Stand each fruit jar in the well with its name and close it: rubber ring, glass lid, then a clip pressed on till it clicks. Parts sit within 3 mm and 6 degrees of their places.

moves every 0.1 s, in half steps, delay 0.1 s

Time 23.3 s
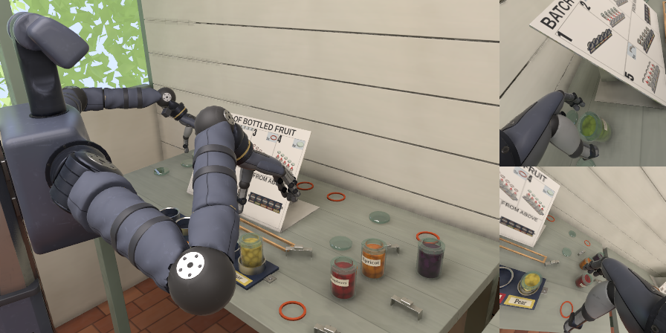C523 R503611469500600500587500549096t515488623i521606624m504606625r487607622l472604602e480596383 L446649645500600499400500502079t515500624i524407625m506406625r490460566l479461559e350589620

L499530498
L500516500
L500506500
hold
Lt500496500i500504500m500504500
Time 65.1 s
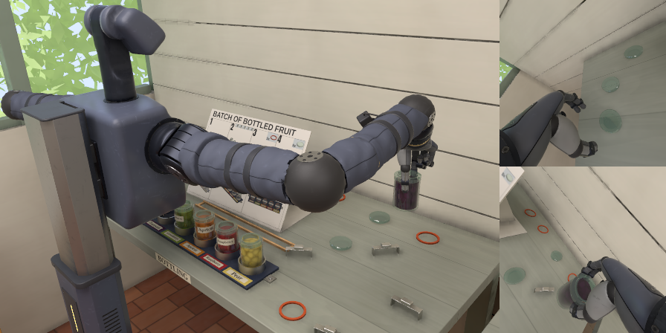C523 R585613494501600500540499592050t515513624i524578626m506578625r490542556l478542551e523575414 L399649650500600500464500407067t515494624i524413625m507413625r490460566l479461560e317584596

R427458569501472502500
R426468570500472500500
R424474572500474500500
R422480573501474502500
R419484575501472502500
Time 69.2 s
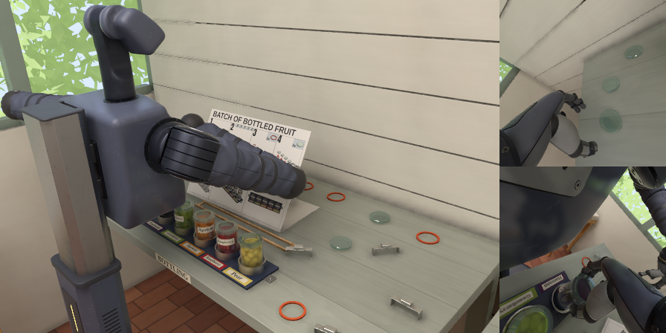C523 R429645559499600501404499528050t515513624i524578626m506578625r490542556l478542551e520625522 L399649651500600500464500407067t515494624i524413625m507413625r490460566l479461560e317584596

R500536500
R500530500
R500522500t500517498i499491499m501491498r500501500
R500510500t500506500i500497500m500497500
Rt500499500i500501500m500501500r500499500
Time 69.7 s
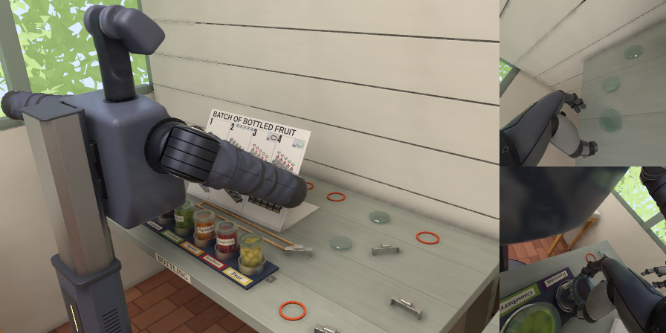C523 R429653559499600501404499528051t515512624i524579626m506578626r490543556l478542551e520630518 L399649651500600500464500407067t515494624i524413625m507413625r490460566l479461560e317584596

Rt500498500i500502500m499502500r500499500
Rt500497500i500503500m500503500
Rt500496500i500504500m500504500
Rt500494500i500507500m500507500r500499502l500498504
Rt500497500r500499506l500499503
Rl501498506
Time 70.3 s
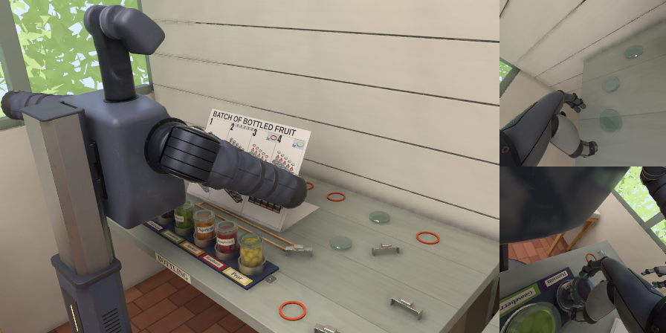C523 R429653559499600501404499528064t515506625i524586626m506585626r490541557l478541552e520630517 L399649651500600500464500407067t515494624i524413625m507413625r490460566l479461560e317584596

Rm501501500l500499502
Rr500500502l501498503
Rr500500502l501499503
hold
Rr500500502l500500502
Rr500500502
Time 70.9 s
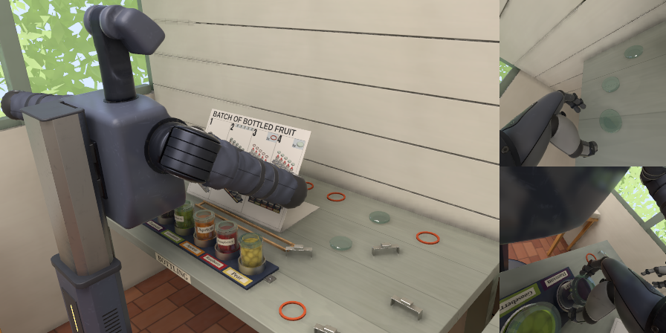C523 R429653559499600501404499528066t515506625i524588626m507587626r490541564l479539559e520630517 L399649651500600500464500407067t515494624i524413625m507413625r490460566l479461560e317584596

R500496500l500500501
R500470500
R503442500r500500501
R521420507
R543418517
R568442529
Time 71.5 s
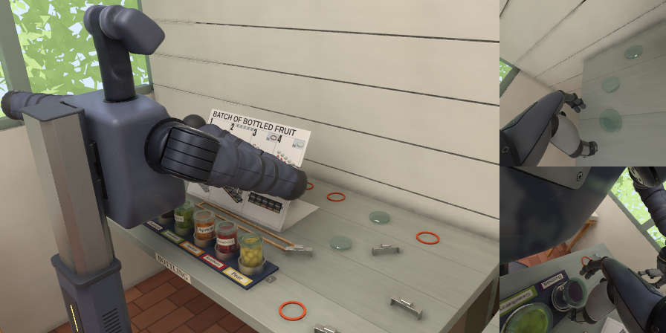C523 R431642559499600501404499528066t515506625i524588626m507587626r490541566l479539560e521624521 L399649651500600500464500407067t515494624i524413625m507413625r490460566l479461560e317584596

R581468533
R566476527
R541474517
R516482508
hold
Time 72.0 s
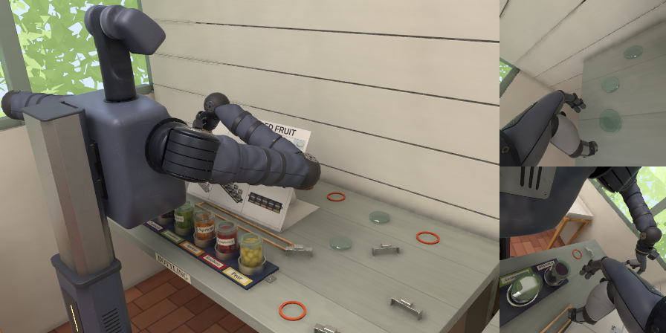C523 R447631566498600501404498528066t515506625i524588626m507587626r490541566l479539560e528617518 L399649651500600500464500407067t515494624i524413625m507413625r490460566l479461560e317584596

R500498500
hold
hold
hold
Ri499501500m500500499
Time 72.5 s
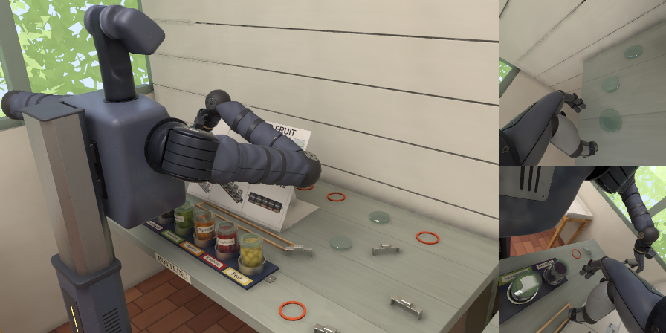C523 R448630567499600501404499528066t515506625i524588626m507587626r490541566l479539560e528616518 L399649651500600500464500407067t515494624i524413625m507413625r490460566l479461560e317584596

Rt500496500i497505500m499488496
Rt500489500i495512500m498469482
Rt500485499i493515498m499462464
Rt500486499i494512498m501471460
Rm501487471
hold
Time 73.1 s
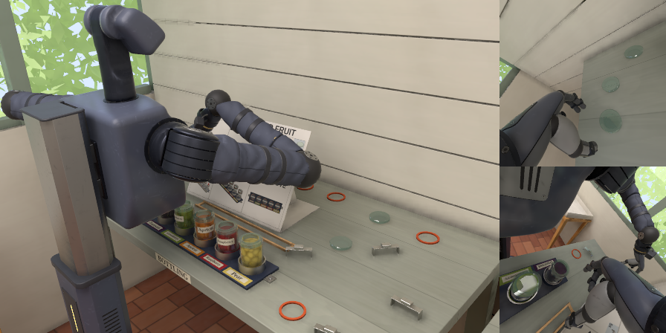C523 R448630567499600501404499528069t515491624i517603624m505548591r490541566l479539560e528616518 L399649651500600500464500407067t515494624i524413625m507413625r490460566l479461560e317584596

Rm500498493
R500500500m500500495
R511500491500502500500t501508502i500489502m500500497
R533500474498506501500t501512502
R557500453498512501500t500512501i500486499
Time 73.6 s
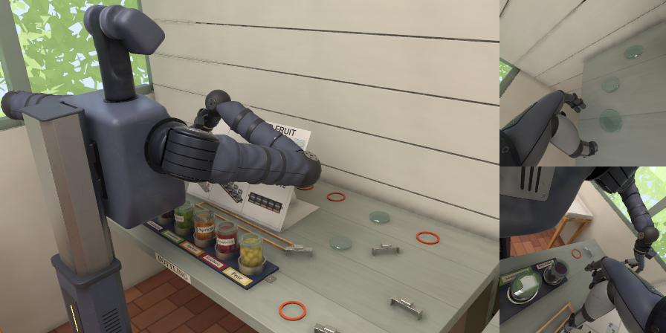C523 R449630566499600501404499528069t515489623i515603624m506544574r490541566l479539560e529616517 L399649651500600500464500407067t515494624i524413625m507413625r490460566l479461560e317584596

R573500438497516502500t500510498i500488492
R583500431497518502500t500509493i500488486
R586500431497518502500t500511486i501489484
R584500432495518504500t500511484i501490490
R584500432495518504500t501512488i501490496
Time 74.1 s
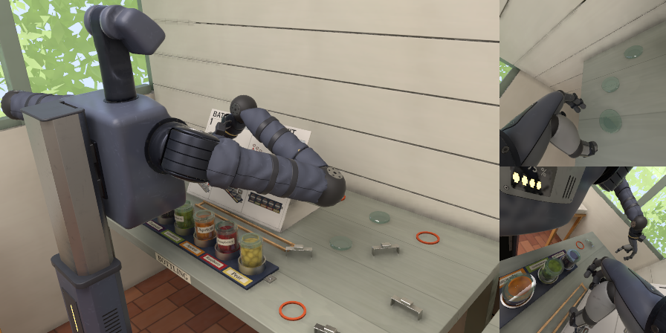C523 R468630551497600500409497542038t516509618i516580612m506544574r490541566l479539560e540617491 L399649651500600500464500407067t515494624i524413625m507413625r490460566l479461560e317584596

R586500431497518502500t501512494i501490499
R586500428497518502500t501510498i501489500
R586500431497518502500t501510500i501495500
R588502434497518502500t501507500i501495500
R591504437495518504500
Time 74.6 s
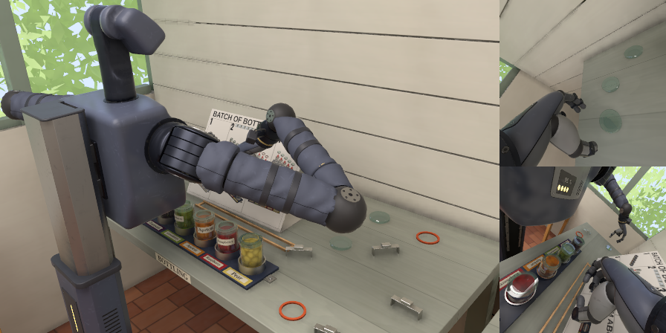C523 R491630532493600498418495557013t517526607i517565608m506543574r490541566l479539560e542611453 L399649650500600500464500407067t515494624i524413625m507413625r490460566l479461560e317584596

R591508442495518504500t499497499i500497499
R595512449498518504500t500501498i501493497m500500498r500500498l500501498
R598514457498518504500t500502500i500499500m501500500r499500500l500501500
R603520466497518502500i500501501
R604526478497518502500t500503500i500499500m500500501
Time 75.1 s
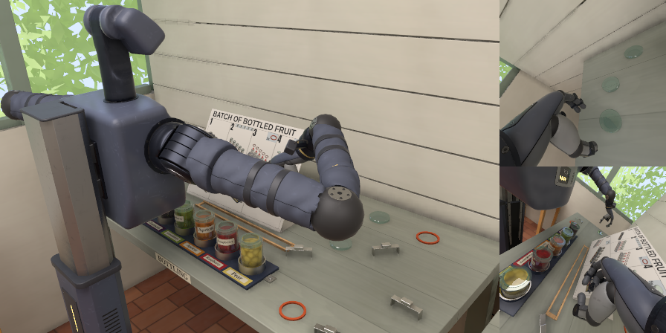C523 R517632518489599498429494570006t517530606i519559606m506543573r490541565l479539559e534597427 L399649650500600500464500407067t515494624i524413625m507413625r490460566l479461560e317584596

R602534494498518504500t500501500i499501500l500499500
R598538512498518504500
R595544530497518502500r501500500
R587548547498520501500
R577550560500520503500
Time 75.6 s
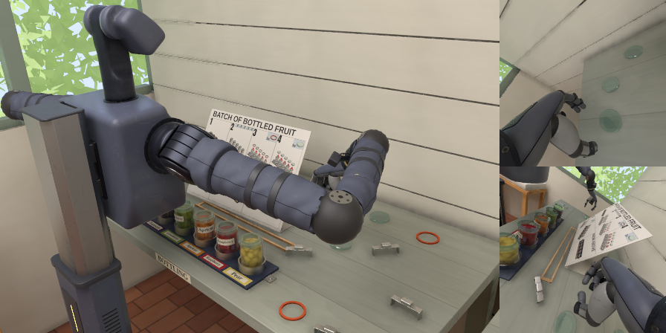C523 R544641518484599498443493582005t517532606i518562607m506543574r490541566l478539559e535602431 L399649650500600500464500407067t515494624i524413625m507413625r490460566l479461560e317584596

R567550570500518503500
R560550577498518501500e522542584
R555550584498518501500e518534585
R547548590501518502500e515530587
R538546595501520502500
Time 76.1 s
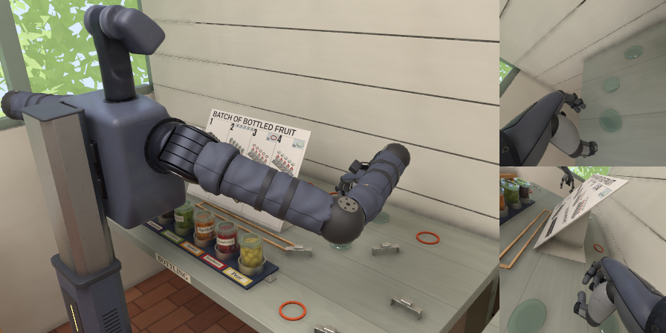C523 R562655536480598500458492590005t517532606i518562607m506543574r491541566l478539559e540614451 L399649651500600500464500407067t515494624i524413625m507413625r490460566l479461560e317584596

R526544599501520502500
R511540603501518502500
R498532598501516502500
R486520587500512500500
R476514574500506500500
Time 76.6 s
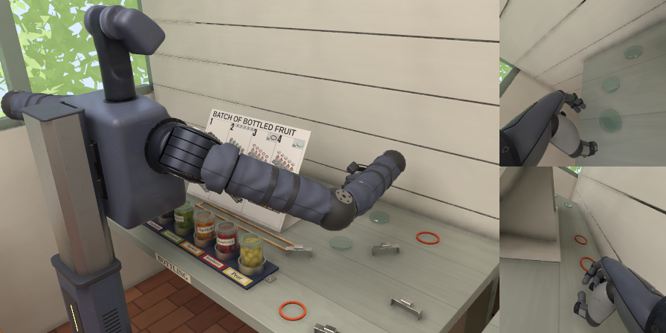C523 R567667562477597504474490596005t517532606i518562607m506543574r491541566l478539559e541621475 L399649651500600500464500407067t515494624i524413625m507413625r490460566l479461560e317584596

R472508565
R469504557
R465502553
R461500551
R460500549e494500525
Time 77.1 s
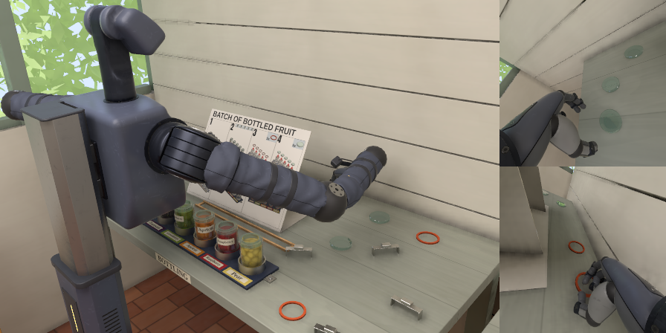C523 R559669579477597504476490597005t517532606i518562607m506543574r491541566l478539559e538623487 L399649651500600500464500407067t515494624i524413625m507413625r490460566l479461560e317584596

R458500547
R457500549
R460500549
R460500549
R462500545
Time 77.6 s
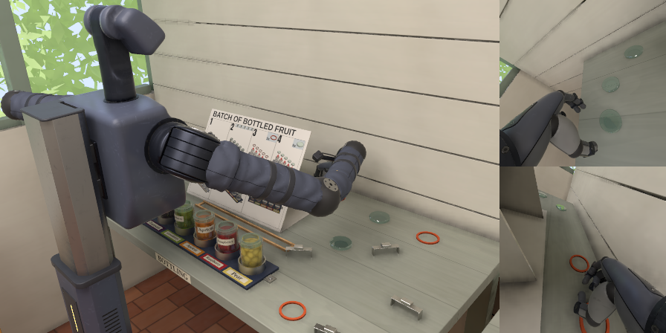C523 R548669592477597505476490597005t517532606i518562607m506543574r491541566l478539559e536624495 L399649651500600500464500407067t515494624i524413625m507413625r490460566l479461560e317584596

R466500541
R478500530
R488500514
hold
hold
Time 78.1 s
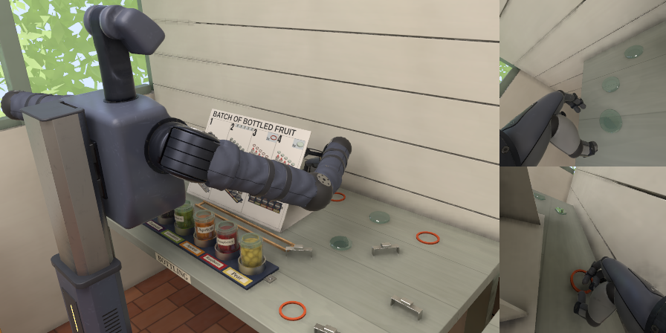C523 R541669601477597505476490597005t517532606i518562607m506543574r491541566l478539559e533624502 L399649651500600500464500407067t515494624i524413625m507413625r490460566l479461560e317584596

hold
hold
R499510498500502500500
R498520497
R500522497
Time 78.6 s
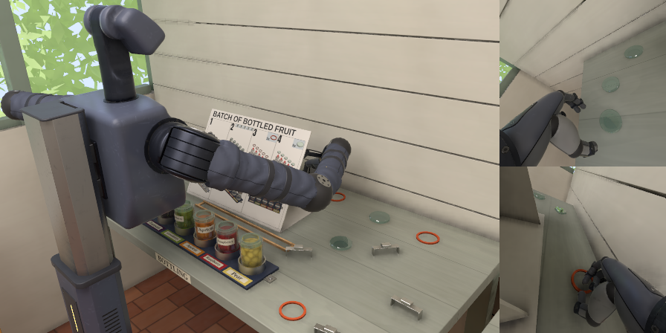C523 R540671601477597505477490597005t517532606i518562607m506543574r491541566l478539559e533624502 L399649651500600500464500407067t515494624i524413625m507413625r490460566l479461560e317584596

R502516499
R500510500
Rt500499501
R498508501500500500500
hold
Rt499503501i500496500
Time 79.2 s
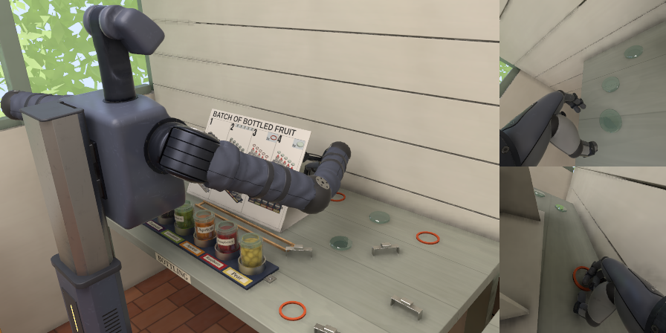C523 R541673600478597505478489597005t518532605i518562607m506543574r491541566l478539559e532626502 L399649650500600500464500407067t515494624i524413625m507413625r490460566l479461560e317584596

Rt500504501
Ri501495500
Ri501495500
Rt500501501i501495500
Rt499501501i500495500
Rt499502501i499501500
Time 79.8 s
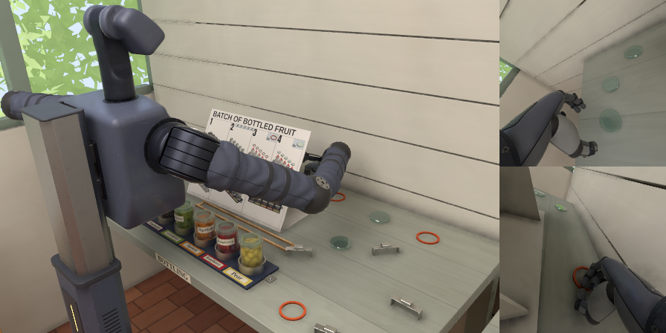C523 R541673600478597505477489597000t518537605i519555608m506543574r491541566l478539559e532626502 L399649650500600500464500407067t515494624i524413625m507413625r490460566l479461560e317584596

Rt499502501
Rt500500499i501497499
Rt500501499i501494498m500500498r500500498l501501499
Rm500500497r500500497l501501498
Rt500502500m500500497
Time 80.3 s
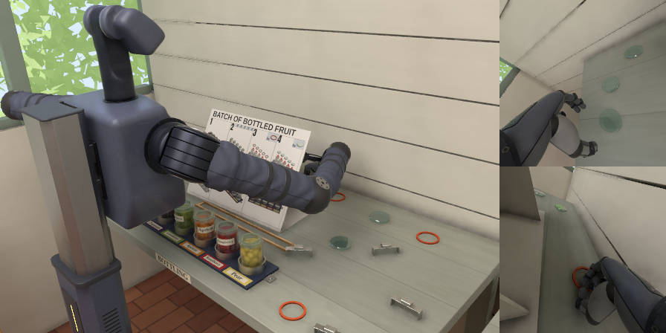C523 R541673601478597505477489597000t518538605i519554608m506543574r491541566l479539559e532626502 L399649650500600500464500407067t515494624i524413625m507413625r490460566l479461560e317584596

Rt501504499i501495498m500500497r499500497l500500498
Ri501494497m500500497l500500498
R500506497t500505498m500500497r500500497l500500498
R500504497t500506498i501493496r500501498l500501498
R500498497
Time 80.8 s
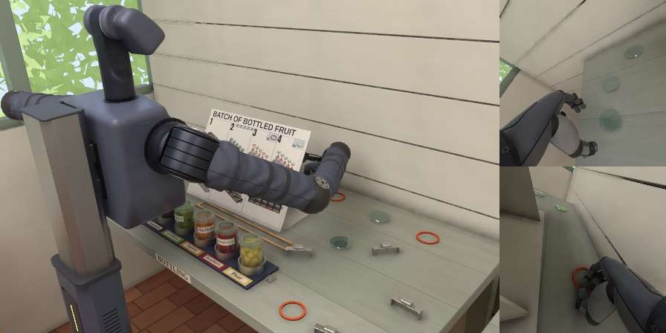C523 R540673601477597506477489597000t518537605i519553608m506544568r490541561l479540555e532626502 L399649651500600500464500407067t515494624i524413625m507413625r490460566l479461560e317584596

R502488496t501507497i502492495m500501498r500501498l500501498
R509476488t501508496i502491494
R516470478t501506498i501493496m500500497r500501497l500501498
R526478465t500505498i499494496m500500497l500501498
R534492456e517490464
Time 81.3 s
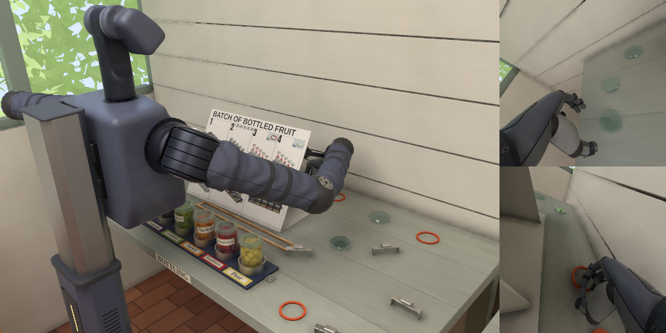C523 R543668597478597505477490597000t518538606i520553609m506544565r490542558l478541553e534625499 L399649651500600500464500407067t515494624i524413625m507413625r490460566l479461560e317584596

R539500452m500501498r500501499
R540498451
R538498451
R535498450
R531498445
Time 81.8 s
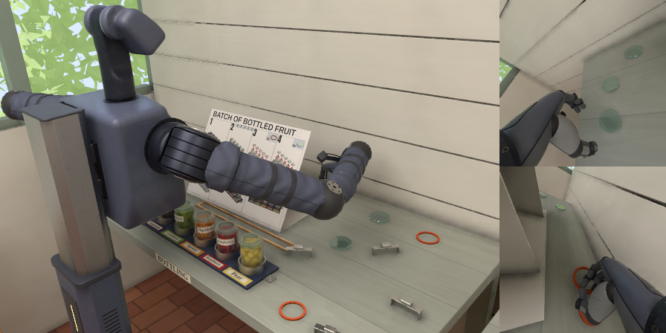C523 R553668584478597505477489597000t518538606i519553609m506545563r490543557l478542551e538623489 L399649651500600500464500407067t515494624i524413625m507413625r490460566l479461560e317584596

R527494444
R517490444500496500500
R509488443498492501500
R500486442497488500500
R493484442497488500500
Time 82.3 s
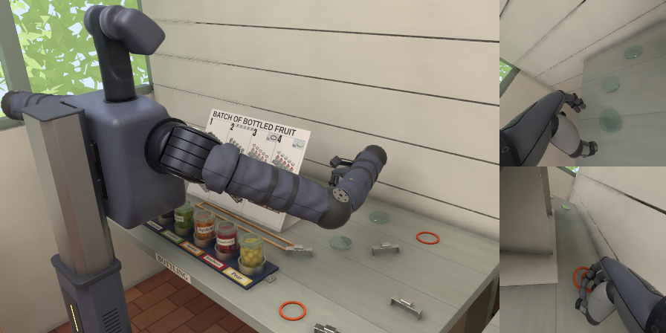C523 R559665569477597504474490596000t518538606i519553609m506545563r490543557l478542551e540622478 L399649651500600500464500407067t515494624i524413625m507413625r490460566l479461560e317584596

R486482443498488501500
R482478441498486501500r499500499l500500499
R470472432497484500500e502480438
R458468423497480500500t501507496i502492495e499474427
R449464418497478500500t501508496i502491495
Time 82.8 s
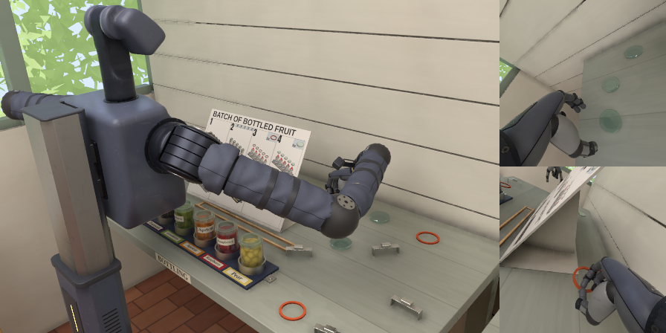C523 R553659552478598499461492592000t518538606i519553609m506545563r490543556l478542551e541619463 L399649651500600500464500407067t515494624i524413625m507413625r490460566l479461560e317584596

R442462419497478500500t501509495i502490494
R436460423498478501500t501510494i501489492
R431460427498478501500t501511493i500488491
R424462435497478500500t502511494i502488492
R417464443497478500500
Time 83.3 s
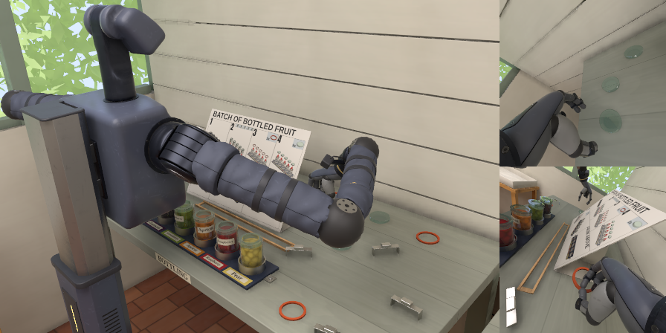C523 R537649531480598494443494582000t518538606i519553609m506545563r489543556l478542551e538612443 L399649651500600500464500407067t515494624i524413625m507413625r490460566l479461560e317584596

R409468454497478500500
R403470466496478501500
R398474480498478501500
R395478492498478501500e505498504
R394484507497480500500
